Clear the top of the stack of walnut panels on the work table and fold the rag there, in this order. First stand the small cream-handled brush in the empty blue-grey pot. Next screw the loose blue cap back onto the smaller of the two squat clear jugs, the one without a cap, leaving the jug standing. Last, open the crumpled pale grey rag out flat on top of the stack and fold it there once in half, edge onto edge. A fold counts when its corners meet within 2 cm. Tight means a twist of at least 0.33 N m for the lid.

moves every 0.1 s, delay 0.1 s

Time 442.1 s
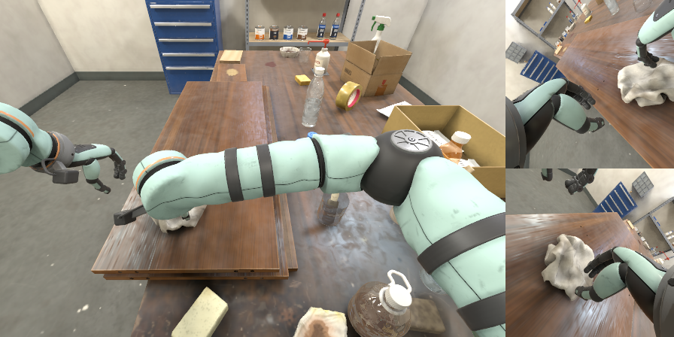C543 R467601324500600500479500598028t513519604i518560605m504560606e547548299 L430585332500600500477500403028t513481604i518441605m504440605e375541254

R502509499
R501506499
hold
hold
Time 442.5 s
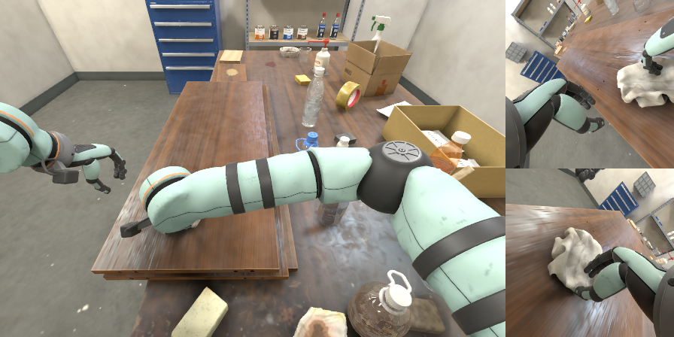C543 R467605324500600500478500598028t513519604i518560605m504560605e547550299 L430585332500600500477500403028t513481604i518441605m504440605e375541254

R501500499
hold
Rt500502500i500497500m500497500
Rt500504500i500495500m500495500
Ri500495500m500495500
Rt500504500i500495500m500495500
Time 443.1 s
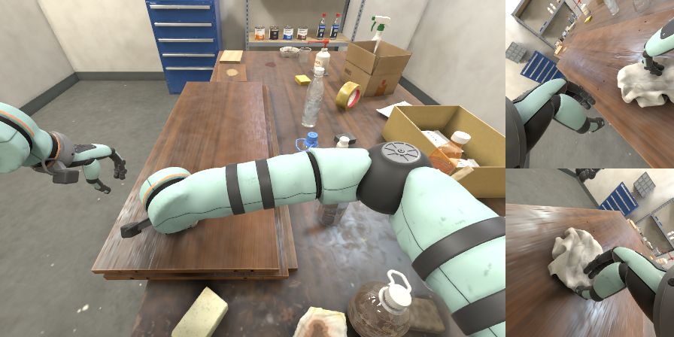C543 R467606324500600500478500598021t513522604i518556605m504555605e547550299 L430585332500600500477500403028t513481604i518441605m504440605e375541254

Rt500504500i500495500m500495500
Ri500495500m500495500
Rt500503500i500495500m500495500
Rt500504500i500495500m500495500
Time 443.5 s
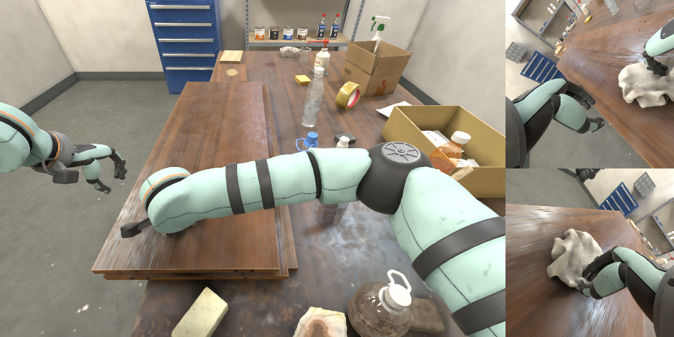C543 R467605324500600500478500598012t513525604i518550605m504550605e547550299 L430585332500600500477500403028t513481604i518441605m504440605e375541254

R501500499i500495500m500495500
Rt500504500i500495500m500495500
Rt500504500i500495500m500495500
Rt500504500i500495499m500495500
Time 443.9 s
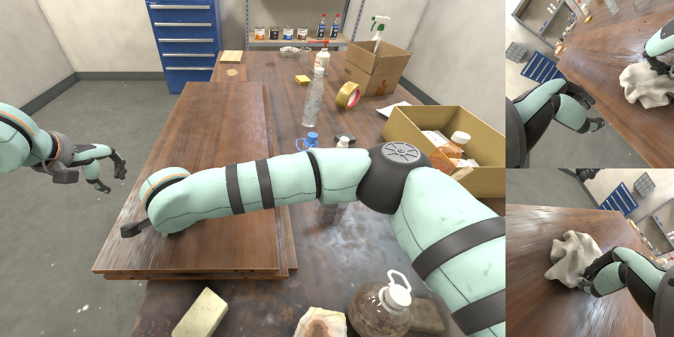C543 R467605324500600500478500598002t513530604i518544606m504544605e547550299 L430585332500600500477500403028t513481604i518441605m504440605e375541254

Rt500504500i500494499m500495500
Rt500505500m500495500
Rt500504500
Rt501509497i499494498m500497498
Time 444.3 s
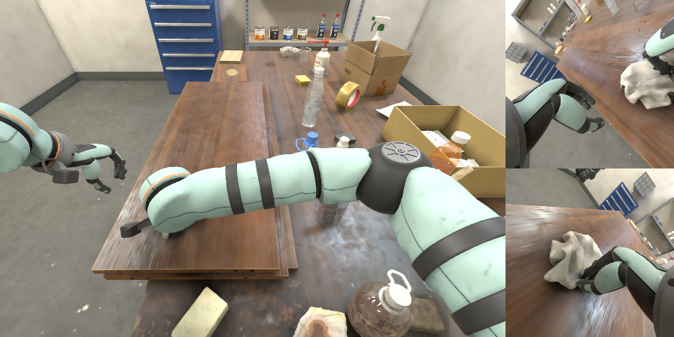C543 R467605324500600500478500598000t513531605i518542605m504540606e547550300 L430585332500600500477500403028t513481604i518441605m504440605e375541254

Rt502518493i498489495m500494496
Rt503523490i498485493m501492495
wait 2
Ri499485493m502494497
hold
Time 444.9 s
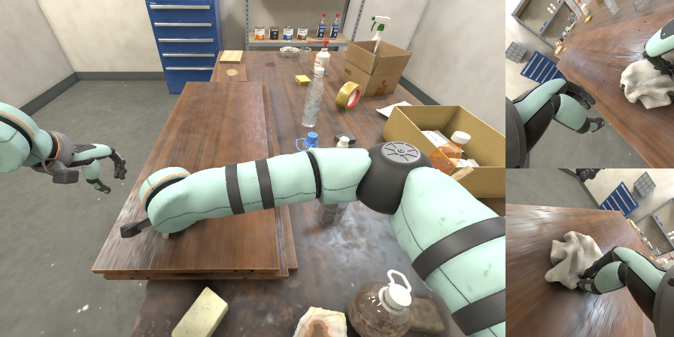C543 R467605324500600500478500598000t512532605i517542605m502538605e547550300 L430585332500600500477500403028t513481604i518441605m504440605e375541254

hold
Rm501493496
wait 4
R501501499
hold
hold
hold
R502495499
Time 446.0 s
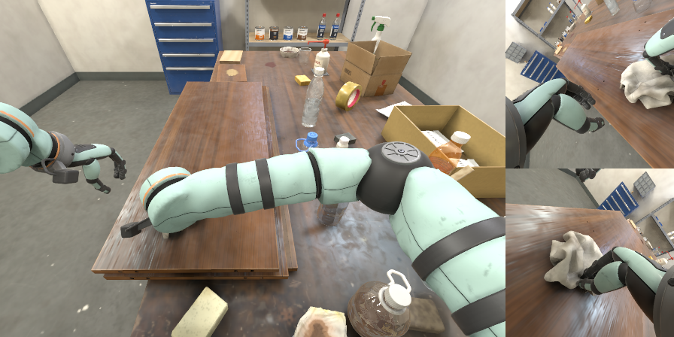C543 R467605324500600500478500598000t513532605i518541605m504539605e547550300 L430585332500600500477500403028t513481604i518441605m504440605e375541254

R504489499
R505483499
R508479499
R513477499
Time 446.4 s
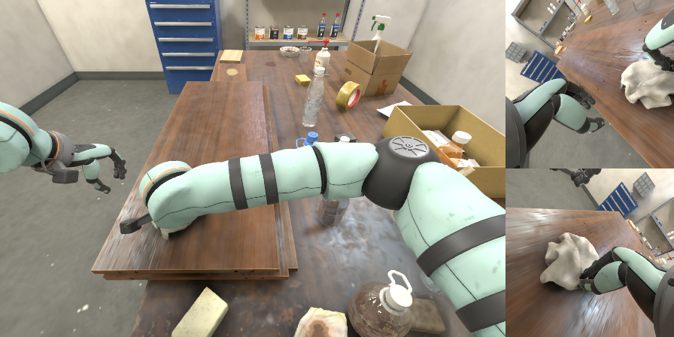C543 R468600324500600500478500598000t513531605i518541605m504539605e549546300 L430585332500600500476500403028t513481604i518441605m504440605e375541253

R516478499
R520480500
R522481500
R519484499
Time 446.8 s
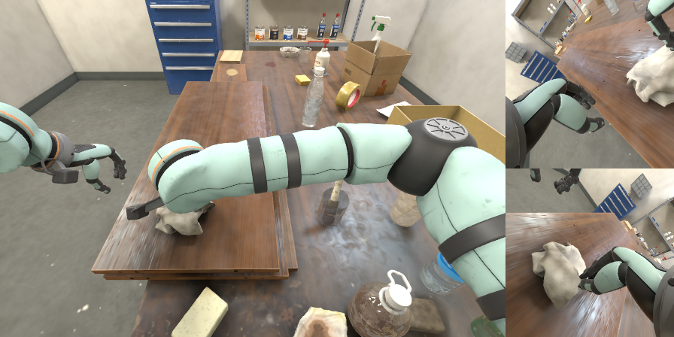C543 R476592324499600500478499598000t513531605i518541605m504539605e558540300 L430585332500600500476500403028t513481604i518441605m504440605e375541254

R514487499
R508492499
hold
hold
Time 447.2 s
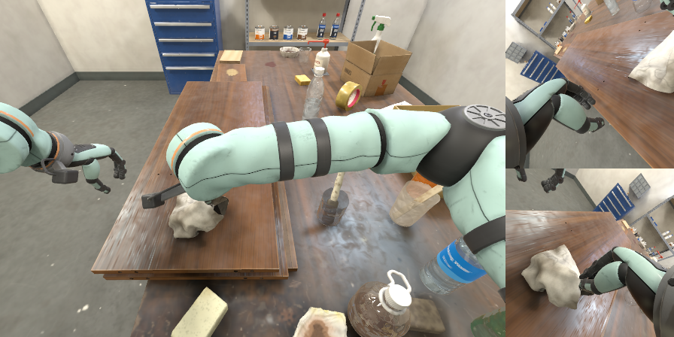C543 R481587324499600500478500598000t513532605i518541605m504539605e561538300 L430585332500600500476500403028t513481604i518441605m504440605e375541254

hold
R501499499
hold
hold
R501499499
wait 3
R507504502
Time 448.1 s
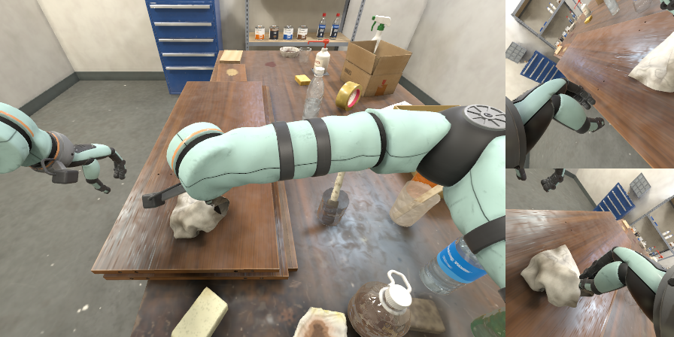C543 R481588324500600500478500598000t513532605i518541605m504539605e561538300 L430585332500600500477500403028t513481604i518441605m504440605e375541254

R514509506
R518513509
R520516510
R517516509
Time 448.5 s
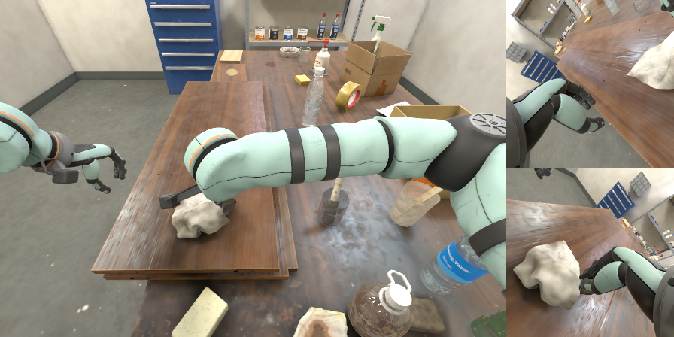C543 R487593327500600500478500598000t513532605i518541605m504539605e568543300 L430585332500600500477500403028t513481604i518441605m504440605e375541254

R513515507
R510513505
R508510504
hold
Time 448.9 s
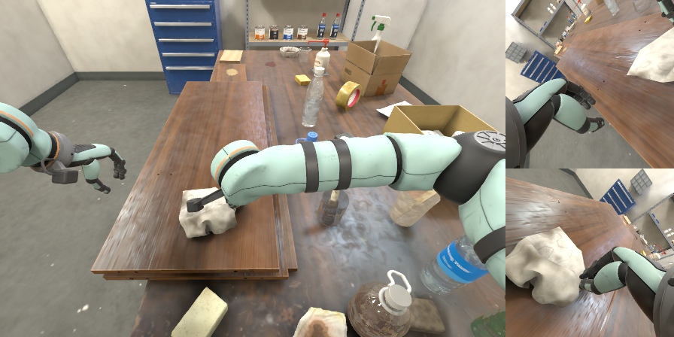C543 R492600331500600500478500598000t513532605i518541605m504539605e572548300 L430585332500600500476500403028t513481604i518441605m504440605e375541253

hold
R501499499
hold
Rt502522491 L501499499500501500500
Rt501514494i498493497m500500498 L505499502500507500500
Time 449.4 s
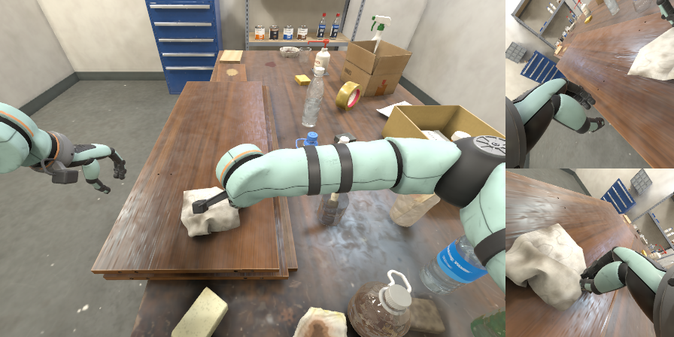C543 R492601331500600500478500598000t513531605i518541605m504539605e572548300 L430585332500600500476500403028t513481604i518441605m504440605e375541253

Rt500499498i499510501m499511499 L509498505500514501500
Rt500489499i500516500m500518500 L512499507501521501500
Rt500486500i500518500 L514499509501525500500
Ri500513499m500513501 L514499509500526500500
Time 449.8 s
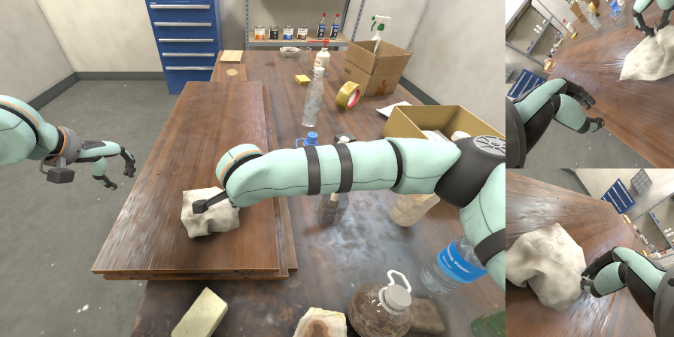C543 R492601331500600500478500598017t513525604i518554606m504554605e572548300 L435585335500600500448500414028t513481604i518441605m504440605e376545258

Rt500494501i500506500m500506500 L514499509500524500500
Ri500501500e499510500 L509499505500515500500
Re500519499
R501495498e500518499 L503498500501504500500
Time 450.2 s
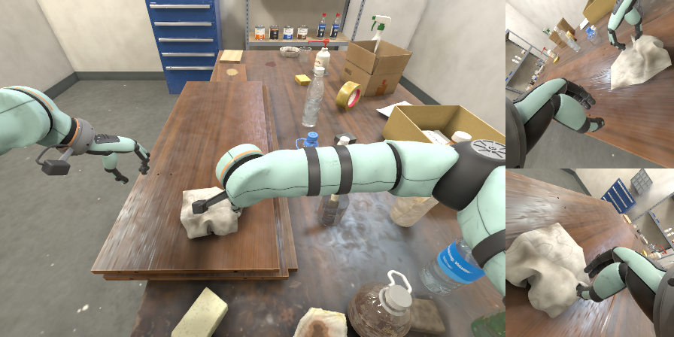C543 R492601331500600500478500598028t513519605i518560605m504559605e573552299 L438586338500600500430500429028t513481604i518441605m504440605e379548263

R503489498e501506500 L508498504501514500500
R503482497500501500500 L513500508500523500500
R500475494500504500500 L516501509500526500500
R495474488500508500500 L518502506500526500500
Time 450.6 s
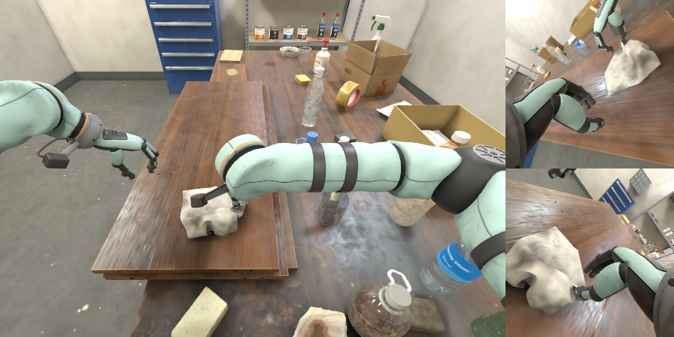C543 R493594330500600500481500598028t513519605i518560605m504560605e572549299 L443586341500600500412500453028t513481604i518441605m504440605e384553270

R487482483500513500500 L520503503500526500500
R482490480500516499500 L522505501500527500500
R479493480500517499500 L524508499501527501500
R479494482500517500500 L524508498501525501500
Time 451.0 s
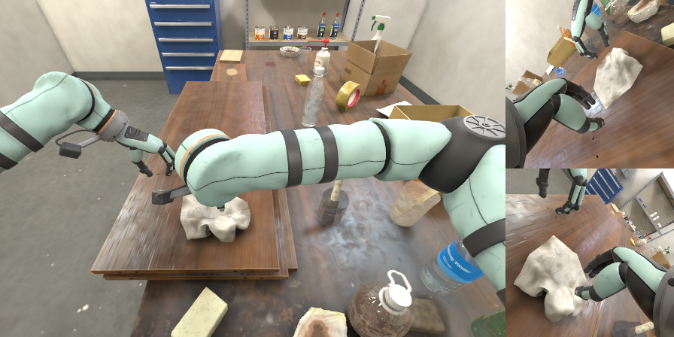C543 R485589322500600500504500600028t513519605i518560605m504560605e559539300 L453589342500600500400500494028t513481604i518441605m504440605e394558281

R480497484501517500500 L520507497500520500500
R480500487501517500500 L515505497500515500500
R480503492500517500500 L508502498
R480506495500517500500 L503499499500502500500
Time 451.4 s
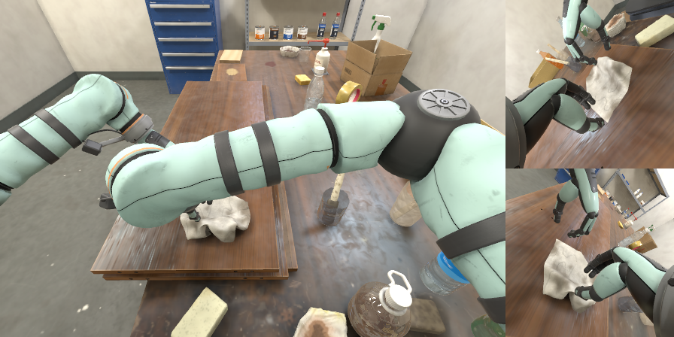C543 R475589317501600500530499595028t513519605i518560605m504560605e542532296 L459592341500600500401500517028t513481604i518441605m504440605e401560286

R480508497500517501500 L501498499
R481509499500516501500
R485507499500513500500
R490504498501509500500
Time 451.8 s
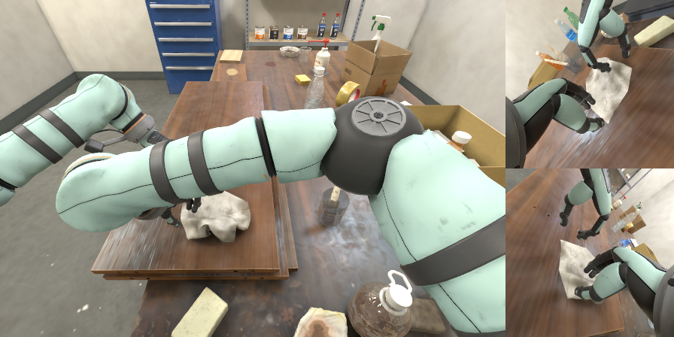C543 R467594317501600500552500585028t513519605i518560605m504560605e527532291 L459592341500600500401500517028t513481604i518441605m504440605e402560286

R496502499501504501500
R499499499500501501500
hold
hold
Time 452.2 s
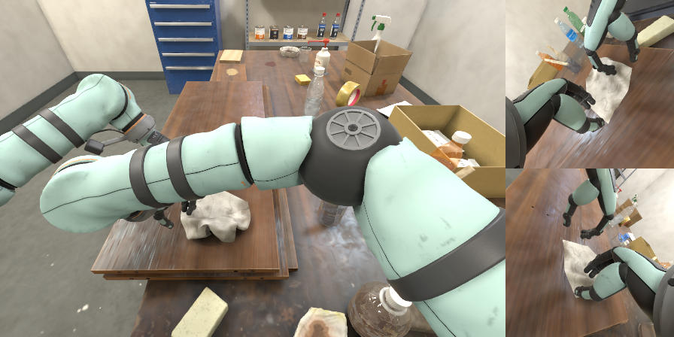C543 R465595317500600500556500583028t513519605i518560605m504560605e525533290 L459592341500600500401500517028t513481604i518441605m504440605e402560286

R506503498500498500500 L504504499500498501500
R512508498500497500500e512509508 L508511499500497501500
R516512498500496500500e516512510 L512517499500496500500
R516515498500496500500 L514520500500496500500
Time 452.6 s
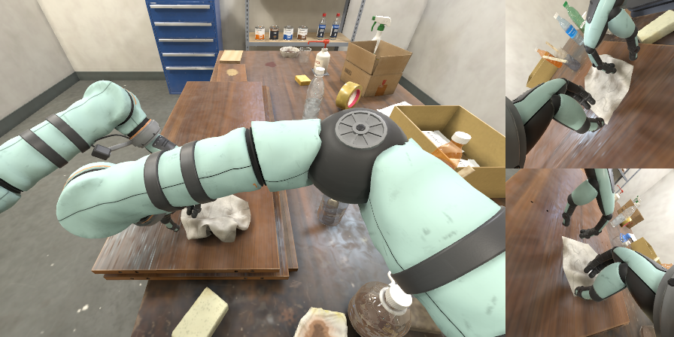C543 R470599316500600500552500585028t513519605i518560605m504560605e529536293 L462598342499600500401499513028t513481604i518441605m504440605e403563286

R511515499500497500500 L510518500501497500500
R506513499 L505515499
R503509498 L501511498500499500500
R501506498 L500507498
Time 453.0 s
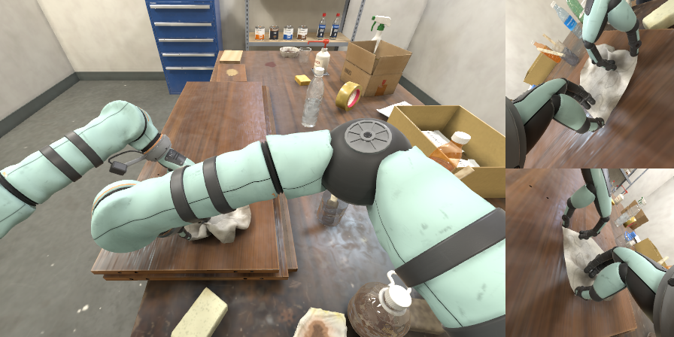C543 R472605316500600500550500587028t513519605i518560605m504560605e532539294 L465605342499600500400499510028t513481604i518441605m504440605e404567285

R501503499 L501503498
hold
hold
hold
Li500499501m500499501
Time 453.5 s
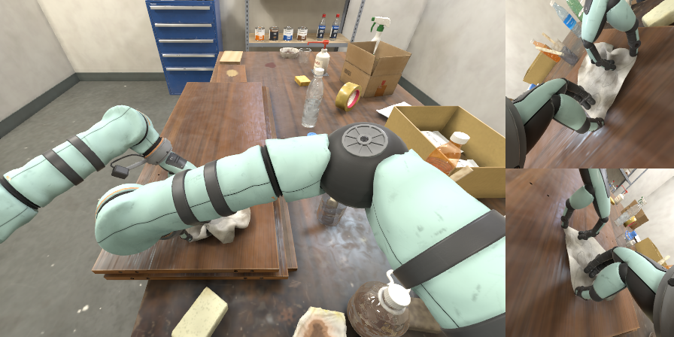C543 R472606317500600500550499587027t513520604i518559605m504559605e532540295 L465606342500600500400500510027t513481604i518441606m504441605e404568286

hold
Rt500501499
Li501498501
Rt500503499i500499500m500499500 Lt500499500i500501500m500501500
Rt500504500i500495500m500496500 Lt500496500i500505500m500505500
Li500506500
Rm500496500 Lt500496500m500505500
R500502499t500503500i500496500m500496500 L500501500t500496500i500505500m500505500
Rt500503500i500496500m500496500 Li500505500m500505500
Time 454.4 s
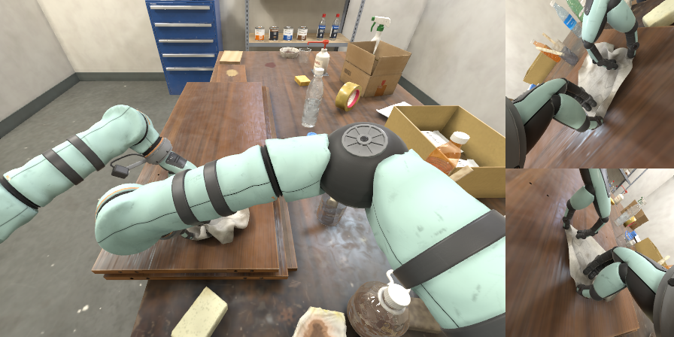C543 R472606317500600501550499587019t513523604i518555605m504555605e531540295 L465606342500600500400500510017t513477604i518447605m504446605e404568286

Rm500496500 Lt500497500i500505500m500505500
Rt500503500i500496500m500496500 Lt500496500i500505500m500505500
Rt500503500m500496500 L500502499i500505500m500505500
Rt500503500i500496500m500496500 Lt500496500i500505500m500505500
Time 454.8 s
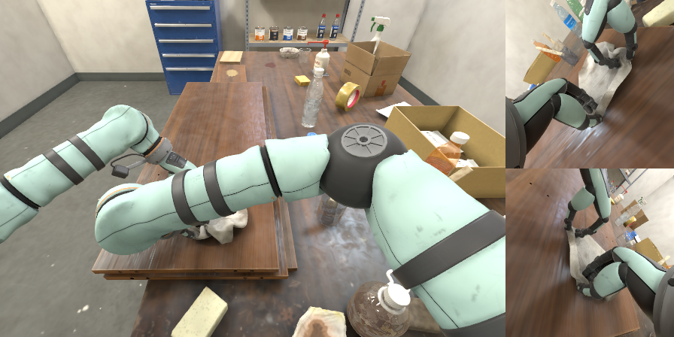C543 R472606317500600500550499587012t513526604i518550605m504550605e531540295 L465606342500600500400500510007t513473604i518453605m504452605e404568286

Rt500503500i500496500m500496500 Lt500496500i500505500m500504500
Rt500503500m500496500 L500501500t500496500i500505499m500504500
Rt500503500i500496500m500496500 Lt500496500i500505499m500504500
Rt500503500i500501500m500496500 Lt500495500m500504500
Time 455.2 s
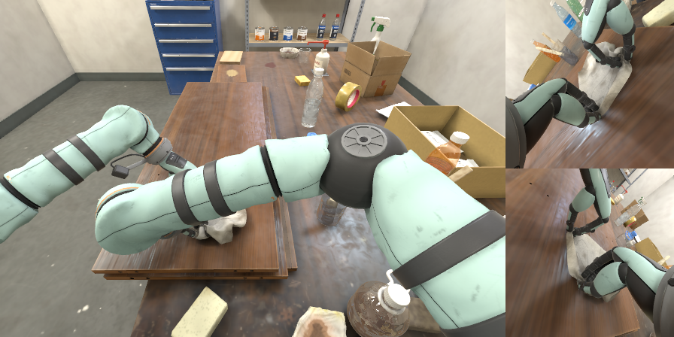C543 R472606317500600500550499587004t513529604i518547605m504546605e532540295 L465606342500600500400500510000t513470605i518458605m504457605e404568286

R501501498t499504500m500496500 Lt499494500m500504500
Rm500495500 L500502500t500495499m500501500
Rt499504500m500495500 Lt500487495i498510496m500504498
R501502499t499505500 L500502500t501479491i497515493m500507496
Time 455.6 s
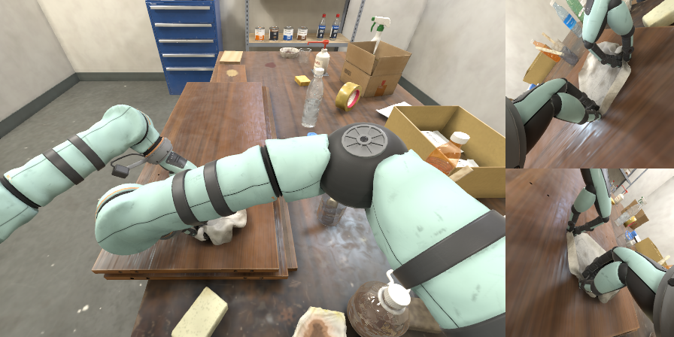C543 R472606317500600500550500587000t513532605i518548605m504542605e532540295 L465606342499600500400499510000t513469606i518458606m504460606e404568286

Ri500501500m500500499 Lt502476490i497517492
Rt500507498i500496499m500497499 L500501500
Rt501515494i499490497m500493497
R501502500t502521490i499486495m501490496
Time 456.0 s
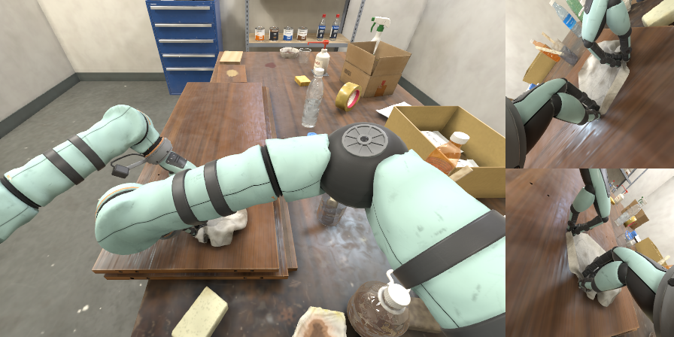C543 R472606317500600500550500587000t513533605i518548605m503542606e532540295 L464606342499600500400499510000t513467605i519459605m503463604e404568286

Rt502522490 L501501499
Ri500487495
hold
L501502500
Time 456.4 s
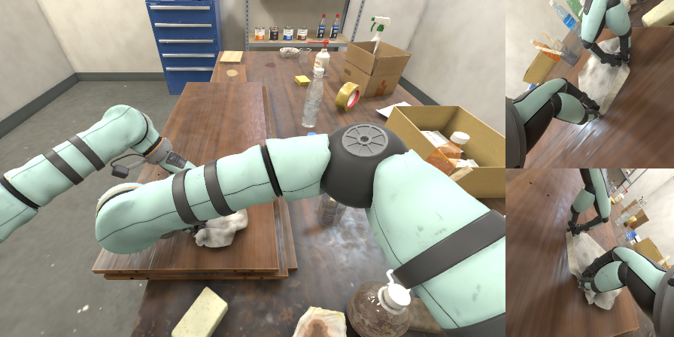C543 R472606317500600500550500587000t515533605i519546605m505540606e532540295 L464606342499600500400499510000t512467605i519459605m503463604e404568286

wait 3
L501501500
hold
hold
L500502499
hold
hold
R500495499 L501494500
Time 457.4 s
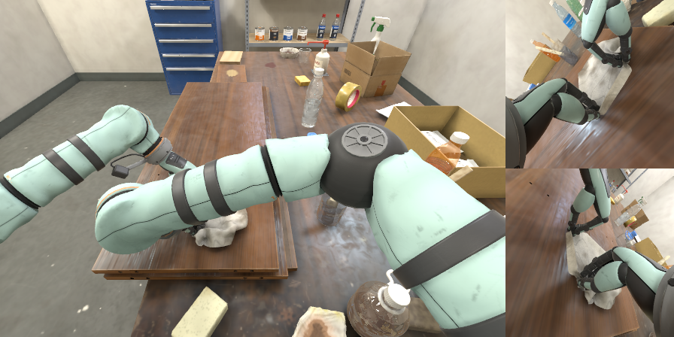C543 R472606317500600500550500587000t515532605i520545605m505540606e532540295 L464606342499600500400499510000t512467605i519459605m503463604e404568286

R500487499 L500485500500500499500
R501477499501499501500i497489495m499491495 L500474499500499499500
R502470499501497501500 L499467499500497500500
R503467503500493500500 L496463501500491500500
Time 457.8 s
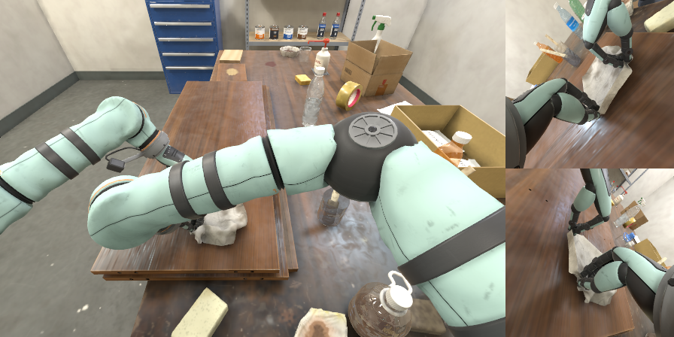C543 R472599316500600501549500587000t516532605i520545605m506541606e534533294 L464598342500600500400500508000t512466605i519459605m503463604e403562286

R504467509500488500500 L492462504500485500500
R504468514500484500500e521500507 L490465507500481500500
R505470517500481500500e525508509 L489468508500479500500
R506471518500479500500 L488468507500478499500
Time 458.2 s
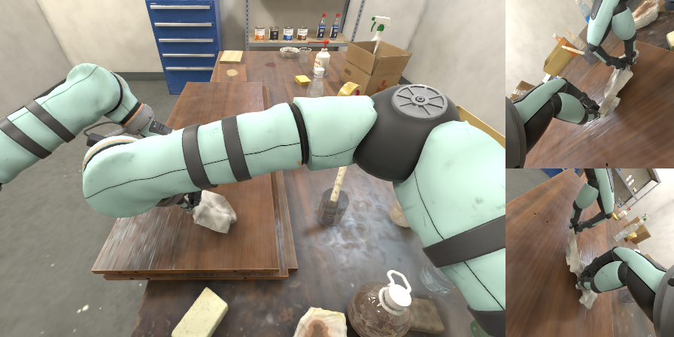C543 R473585322500600500530500595000t516532605i519545605m506540606e543532297 L460583345500600500401500484000t512466605i519459605m503463604e398554284

R506471517500479500500 L488469507500477499500
R505472518500479500500 L488471508500477500500
R504474520500479500500 L489475509500477500500
R503477524500479500500 L491480510500478500500
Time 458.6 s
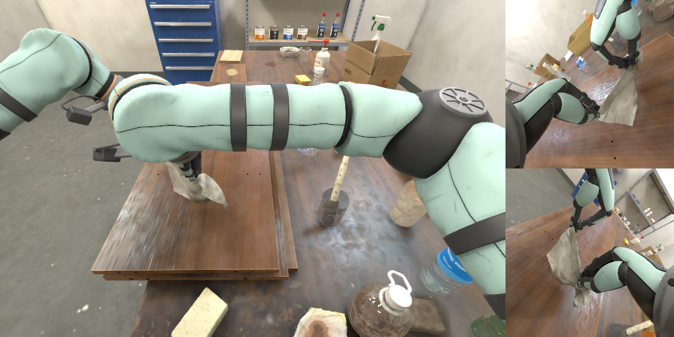C543 R475572330500600500497500600000t516533605i519545605m506540606e551534299 L454570349501600500413501450000t512466605i519459605m503463604e394545281

R502480528501479501500 L491484510500478501500
R501483531501480501500 L492486511500477501500
R501485533500480500500 L493486511501477500500
R500486533500479500500 L492487510501477500500m501505498
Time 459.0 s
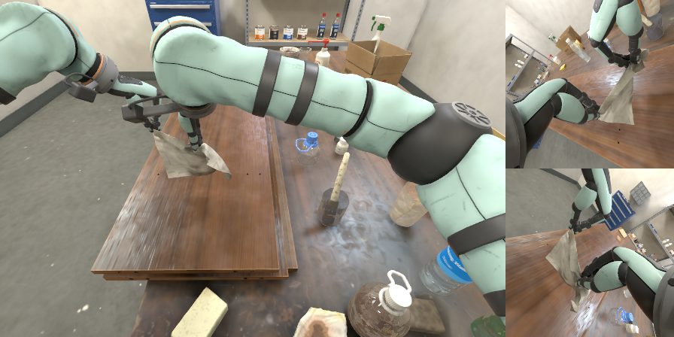C543 R476564343500600500466500594000t517533605i519545605m506539605e553538299 L450563354500600500436500423000t512465604i519459605m503463604e394540280

R499487532501479501500 L492488510500478500500
R500489528501483501500 L494489509500482500500
R501492521501487501500 L496491506500486501500
R501495511501493501500 L498494502501492501500
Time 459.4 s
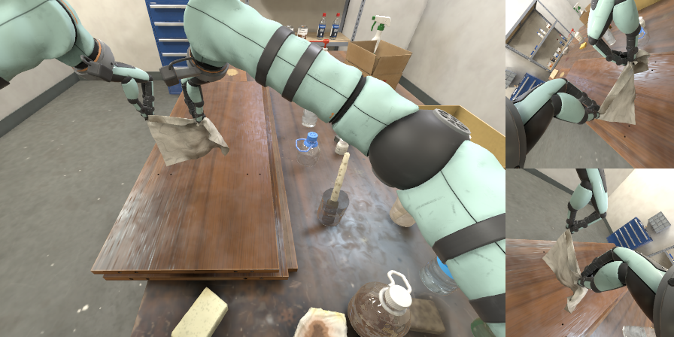C543 R475559357500600499441501581000t517534605i519546605m505535603e546538298 L447559359501600500462500408000t512465604i519459605m503463604e396535280

hold
hold
R501499498
R501499498500500500500
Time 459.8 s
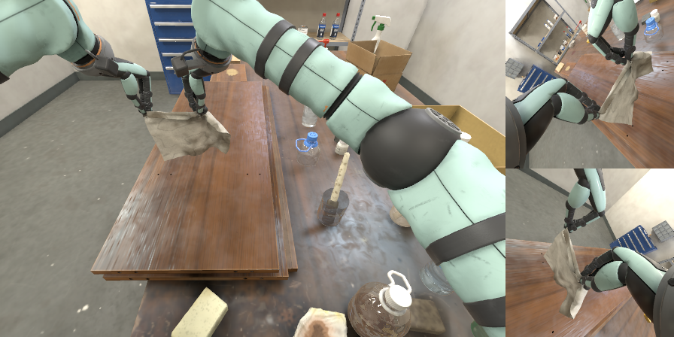C543 R475558359500600500438500578000t515538603i519547606m504532602e546538298 L447558359500600500466501406000t512465604i519459605m503463605e396535280

hold
hold
hold
hold
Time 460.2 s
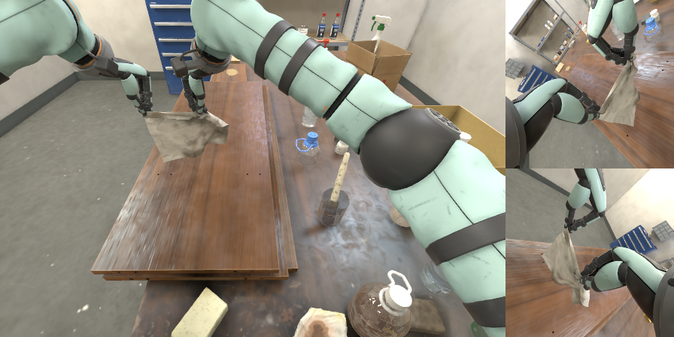C543 R475558359500600500438500578000t515538603i519547606m504532602e546538298 L447558359500600500466501406000t512465604i519459605m503463605e396535280

hold
hold
hold
hold
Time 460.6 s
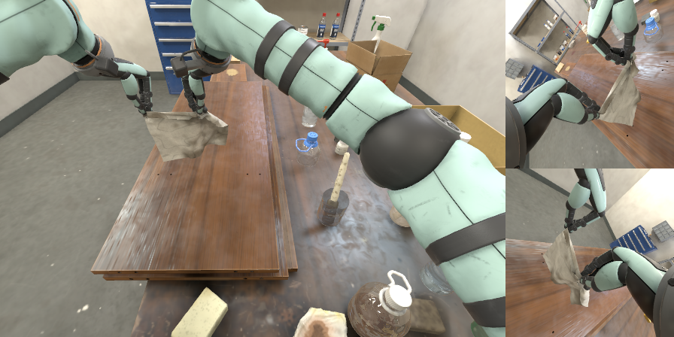C543 R475558359500600500438500578000t515538603i519547606m504532602e545538298 L447558359500600500466501406000t512465604i519459605m503463605e396535280

L501498499
hold
hold
hold
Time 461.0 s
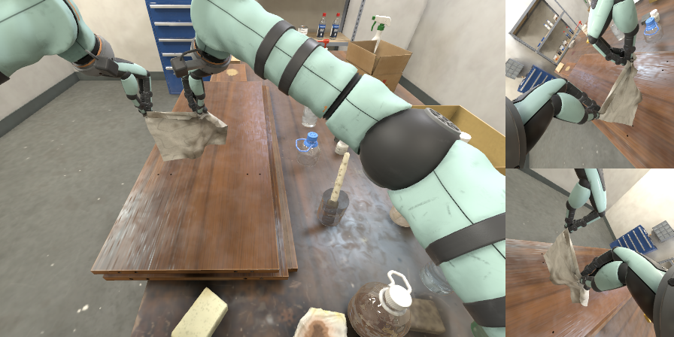C543 R475558359500600500438500578000t515538603i519547606m504532602e545538298 L447558359500600500466501406000t512465604i519459605m503463605e396535280

hold
hold
hold
hold
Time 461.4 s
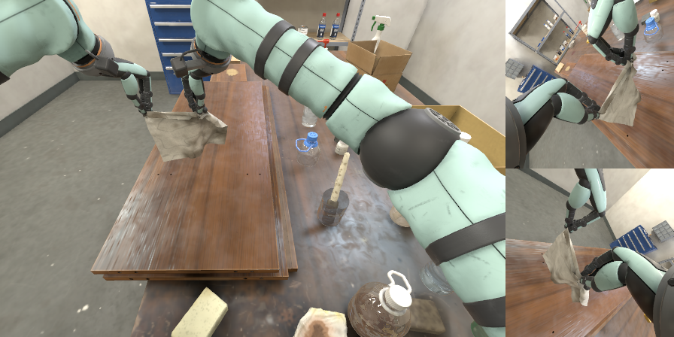C543 R475558359500600500438500578000t515538603i519547606m504532602e545538298 L447558359500600500466501406000t512465604i519459605m503463605e396535280

hold
hold
hold
hold
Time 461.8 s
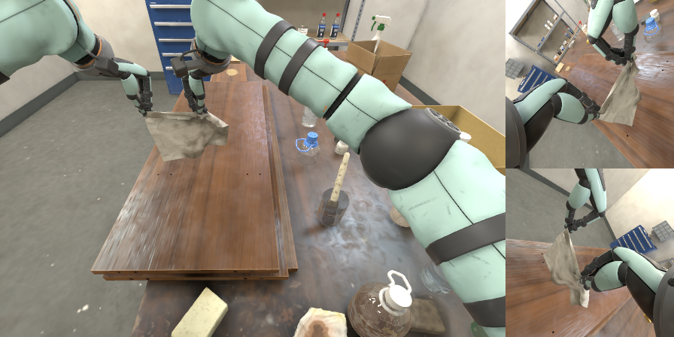C543 R475558359500600500438500578000t515538603i519547606m504532602e545538298 L447558359500600500466501406000t512465604i519459605m503463605e396535280

hold
hold
hold
hold
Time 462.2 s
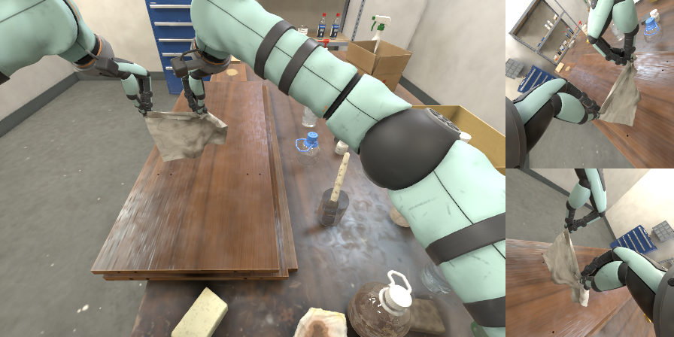C543 R475558359500600500438500578000t515538603i519547606m504532602e545538298 L447558359500600500466501406000t512465604i519459605m503463605e396535280

hold
R500500488500501500500 L500500488
R499501476500502500500 L498501477
R498502466500503500500 L497502467500501500500
R497503460500504500500 L496502461499502500500
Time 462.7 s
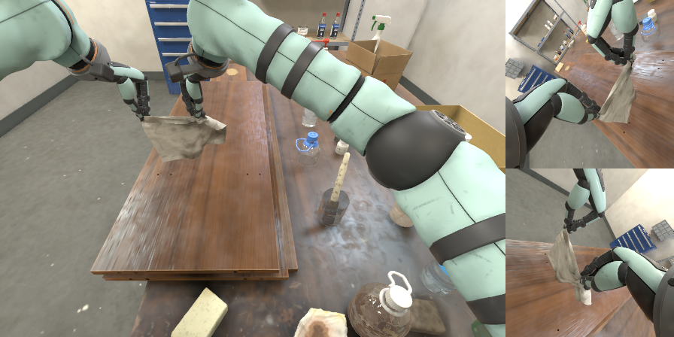C543 R474559352500600500439500580000t515538603i519547606m504532602e551540299 L446559353500600501466501406000t512465604i519459605m503463605e390535274

R496504458500505499500 L495503459499502500500
R496505458499505499500 L496504459499502500500
R497506459499504500500 L496506460499502500500
R498508461499503500500 L497508462499503500500
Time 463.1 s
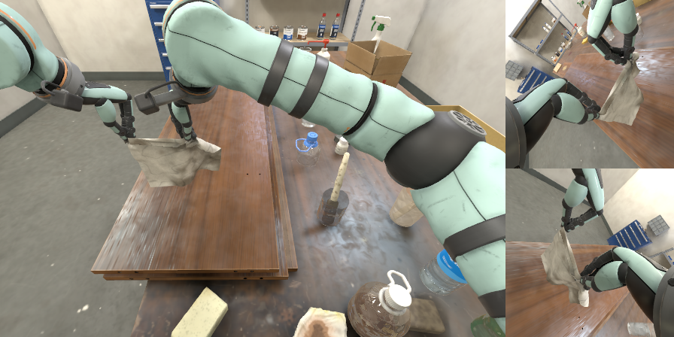C543 R472561335500600501445499584000t515538603i519547606m504532602e555539300 L443561335500600501463501407000t512465604i519459605m503463605e381533262

R499511465499503500500 L499512466
R500515468499503500500 L500516470498502500500
R501519474499502499500 L500520477498503500500
R501522481499502499500 L501523485
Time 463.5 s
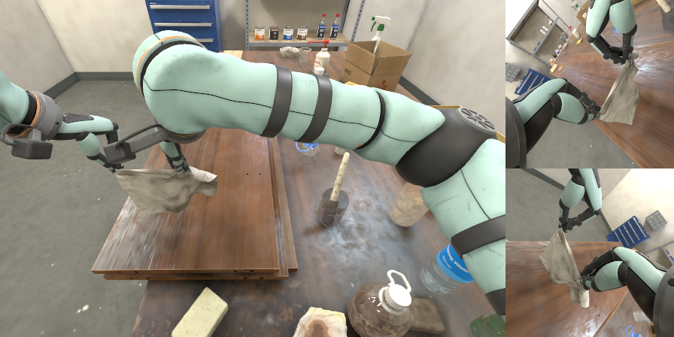C543 R471568320500600501449499586000t515538603i519547606m504532601e557540300 L442568322500600500460500408000t512465604i519459605m503463605e376533252

R501525492 L501525496
R501525504 L501524506500501500500e501509507
R501523512 L501522514e503509512
R501520517 L500520518
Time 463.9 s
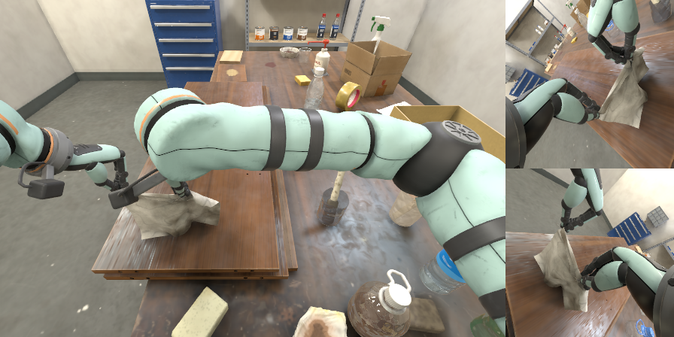C543 R471579319501600500451500587000t515538603i519547606m504532601e557546301 L442579322500600500459500409000t512465604i519459605m503463605e376536254

R501518520 L500517519
R501517521 L500516520
R501516521 L500516521
R501516522 L500515521
